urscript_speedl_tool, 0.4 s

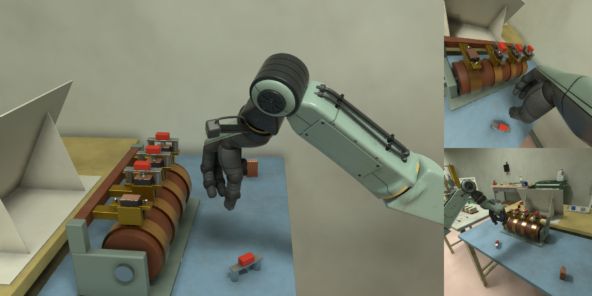R -1 362 649, -4 100 -2, -43 0 90, 31, tips 19 31 149, 31 81 150, 9 81 150, -13 49 80. Base. Camera 1332, 0 38 92, 100 1 0

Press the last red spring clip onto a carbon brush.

speedl(in_tool([-0.055, -0.053, 0.107, 0.02, 0.00, -0.27]), a=5)
rq_move(186)
set_thumb([0.000, 0.000, 0.000])
set_index([0.000, 0.000, 0.000])
set_middle([0.000, 0.000, 0.000])
set_ring([0.000, 0.000, 0.000])
set_base([0.000, 0.000, 0.000])
